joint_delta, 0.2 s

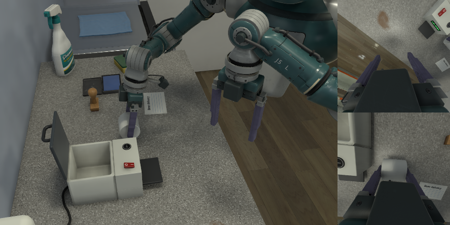R joints -7 43 1 120 36 -102 63, 265 -335 976, 12 -12 -98, -70 -71 0, 60. L joints 78 5 -65 97 80 -115 87, 295 -2 1156, 0 0 -100, 0 -100 0, 80. Torso joints 712. Camera 838 197 1647, -64 -44 -63, -56 83 0

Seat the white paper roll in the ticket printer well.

R554555489523573455543494 L501499501499501499500500 T499
